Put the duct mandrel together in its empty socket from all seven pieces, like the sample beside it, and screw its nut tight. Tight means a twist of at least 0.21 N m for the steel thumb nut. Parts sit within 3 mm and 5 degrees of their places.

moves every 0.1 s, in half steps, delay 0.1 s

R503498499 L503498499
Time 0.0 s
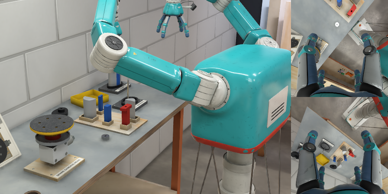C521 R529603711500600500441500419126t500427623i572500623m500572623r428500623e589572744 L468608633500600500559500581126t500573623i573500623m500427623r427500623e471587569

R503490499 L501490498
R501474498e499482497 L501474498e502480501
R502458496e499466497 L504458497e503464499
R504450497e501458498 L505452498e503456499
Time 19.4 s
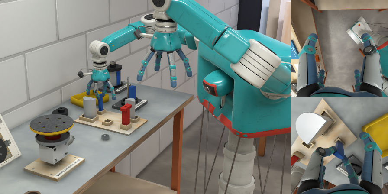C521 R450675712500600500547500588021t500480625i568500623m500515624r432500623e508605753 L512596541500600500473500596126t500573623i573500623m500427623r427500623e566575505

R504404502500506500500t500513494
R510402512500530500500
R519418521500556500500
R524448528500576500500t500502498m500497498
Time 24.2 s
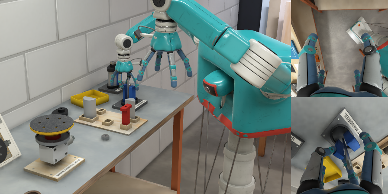C521 R476676744500600498453499412021t500480624i568500623m500514624r432500623e536591770 L513596541500600500473500596126t500573623i573500623m500427623r427500623e566575505

R500496500t500499501i501500500m500501500r499500500
R502494501t500497501i503500500m500502500r497500500
R502490501t500496500i503500500m500503500r496500500
R503472499t500495500m500504500
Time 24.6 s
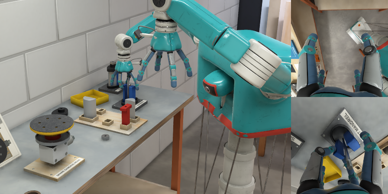C521 R476676744500600498453499412025t500478625i570500623m500517625r430500623e536591770 L513596541500600500473500596126t500573623i573500623m500427623r427500623e566575505

R503450499t500482499i501500500m500518499
R500420500502498501500t500469499i501500500m500533499
R499402497502492501500t500465498m500542499
R490414484502464501500t500474499m500535499
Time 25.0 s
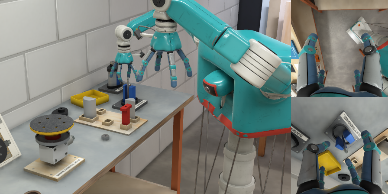C521 R476663744500600499454499411070t500454625i572500623m500538625r428500623e539588771 L513595541500600500473500596126t500573623i573500623m500427623r427500623e566575505

R479440471502434501500t500485499m500521498
R472470463500416500500
R471492460500408500500t500498499e458510485
R471500460500406500500e457508483
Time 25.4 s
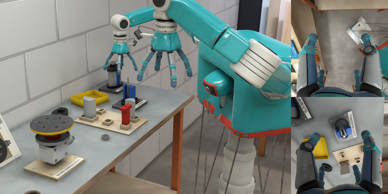C521 R471652738500600499504499400118t500434624i573500623m500565623r428500623e536587770 L513596541500600500473500596126t500573623i573500623m500427623r427500623e566575505

R469500459500404500500
R471502460502406501500
R471500460502406501500
R472500459500406500500
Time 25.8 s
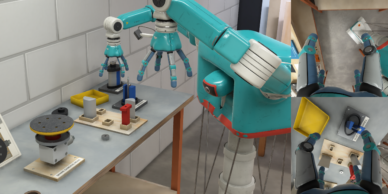C521 R464653729500600500569500428118t500434623i573500623m500565623r428500623e527590766 L513596541500600500473500596126t500573623i573500623m500427623r427500623e566575505

R472500459500406500500
R471500460500404500500
R471500460499406502500e464510475
R471500460499406502500e465508473
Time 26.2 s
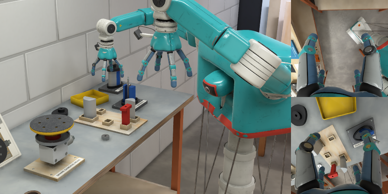C521 R457654720500600500600500492118t500434623i573500623m500566623r428500623e518594761 L513595541500600500473500596126t500573623i573500623m500427623r427500623e566575505

R473500461500406500500e465510471
R473500461500406500500i499500500r501500500e465510468
R471498460500404500500i497500500r503500500
R471500460499406502500i495500500r505500500
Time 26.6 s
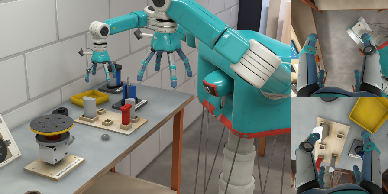C521 R450655711501600500580500560118t500434623i572500623m500566623r428500624e510596754 L513595541500600500473500596126t500573623i573500623m500427623r427500623e566575505

R471500460499406502500i495500499r505500499
R472500463500406500500
R471502460500406500500i498500500
R471512460499410502500
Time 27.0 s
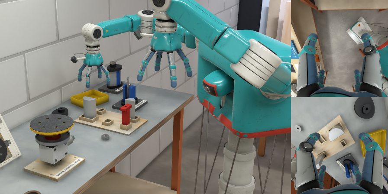C521 R443656702501600500520500598118t500434623i566500623m500566623r434500623e502599746 L513596541500600500473500596126t500573623i573500623m500427623r427500623e566575505

R474526467499420502500
R486538479502448501500
R496540494502478501500
R502522501
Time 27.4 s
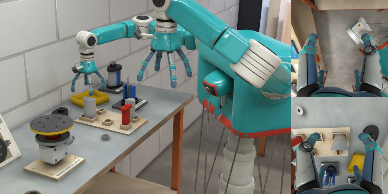C521 R438663695500600501472499596118t500434623i565500623m500566623r434500623e497603739 L512596541500600500473500596126t500573623i573500623m500427623r427500623e566575505

R502504501
hold
hold
hold
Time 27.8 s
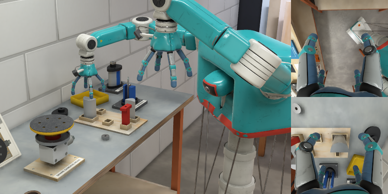C521 R438665695500600501471499596118t500434623i565500623m500566623r434500623e497605738 L513596541500600500473500596126t500573623i573500623m500427623r427500623e566575505

R503514499t500508500i492500500m500492500r510500500
R503532499t500512500i489500500m500488500r513500500
R502538501t500511500i489500500m500488500r513500500
R502530501t500507500i489500500m500488500r513500500
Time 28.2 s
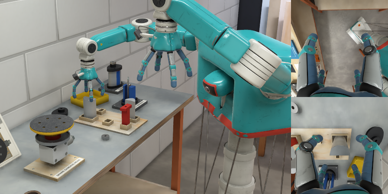C521 R438670695500600501471499596101t500443623i557500623m500557623r444500623e497607738 L513596541500600500473500596126t500573623i573500623m500427623r427500623e566575505

R502516501t500505500i489500500m500488500r513500500
Rt500504500i489500500m500488500r513500500
Rt500506500i489500500m500488500r511500500
R502496501t500508500i490500500m500495500r505500500
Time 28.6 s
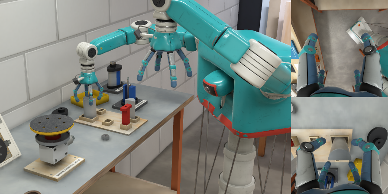C521 R438674695500600501471499596081t500449623i545500623m500544623r458500623e497609738 L513596541500600500473500596126t500573623i573500623m500427623r427500623e566575505

Rt500509500i495500500m500495500r504500500
Rt500510500i496500500
Rt500503500i493500499m500492499r507500499
Rt500512498i478500494m500478494r520500495
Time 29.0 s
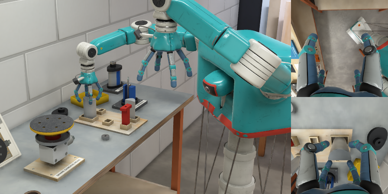C521 R438674695500600501471499596064t500460623i538500623m500538623r463500623e497609738 L513596541500600500473500596126t500573623i573500623m500427623r427500623e566575505

Rt500505500i496500500m500496500r504500500
Rt500504500i497500501m500497501r502500501
Rt500503501i504500501m500505502r495500502
hold
Rt500504500i502500500
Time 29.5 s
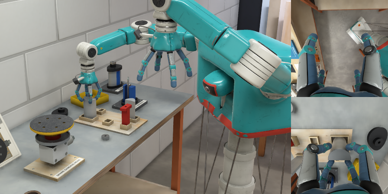C521 R438674695500600501471499596049t500467623i530500623m500529623r471500622e497609738 L513596541500600500473500596126t500573623i573500623m500427623r427500623e566575505

Rt500505500
Rt500505500
Rt500504500
Rt500503499i495500499m500495499r505500499
Rt500512495i482500494m500482494r518500494
Rt500521489i469500485m500469485r531500485
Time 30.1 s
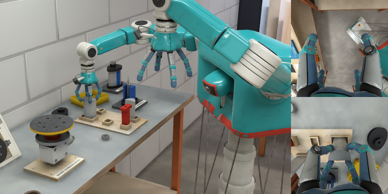C521 R438674695500600501471499596044t500473623i531500623m500531623r470500623e497609738 L513596541500600500473500596126t500573623i573500623m500427623r427500623e566575505

Rt500527484i464500478m500464478r535500479
Rm500468481r532500481
hold
Rt500526485
hold
